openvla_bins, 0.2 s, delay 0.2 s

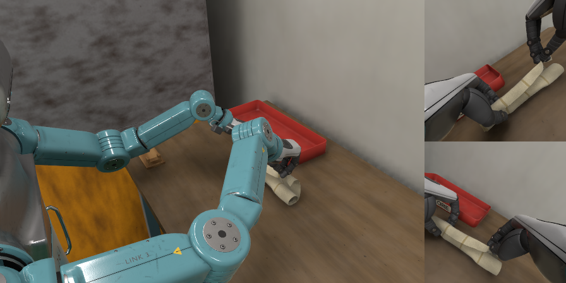R 172 75 974, 3 69 73, 87 -37 32, 0, tips 15 49 121, 22 54 126, 5 46 123. L 122 51 1105, 25 92 31, -92 32 -23, 21, tips 17 -25 125, 18 -61 126, 4 -61 125. Base. Camera 1547, -9 -85 -52

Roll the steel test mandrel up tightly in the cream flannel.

124 136 132 128 128 128 0 128 128 128 128 128 128 128 128 128 128 129 128 128 128 128 16 128 128 128 128 128 128 128 128 128 128 128 128
